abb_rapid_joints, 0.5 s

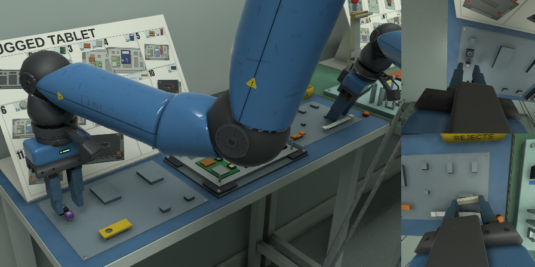R joints 31 -12 103 16 -74 -43, 408 -348 19, 39 7 -92, 16 -99 0, 49. L joints 22 7 91 0 -98 -23, 451 368 43, 0 0 -100, -1 -100 0, 25. Torso joints 751. Base. Camera -173 591 487, 69 -57 -45, -64 -77 0
T_ROB_R: MoveAbsJ [31.3,-11.6,103.2,15.7,-74.2,-42.7], vmax, fine, tool0;
T_ROB_R: g_MoveTo 48.7;
T_ROB_L: MoveAbsJ [22.3,7.0,90.8,-0.1,-97.8,-23.0], vmax, fine, tool0;
T_ROB_L: g_MoveTo 24.8;
Set_torso [750.7];
Set_base [0.0,0.0,0.0];

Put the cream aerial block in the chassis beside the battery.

T_ROB_R: MoveAbsJ [31.3,-11.8,105.2,15.5,-75.9,-42.2], vmax, fine, tool0;
T_ROB_R: g_MoveTo 38.7;
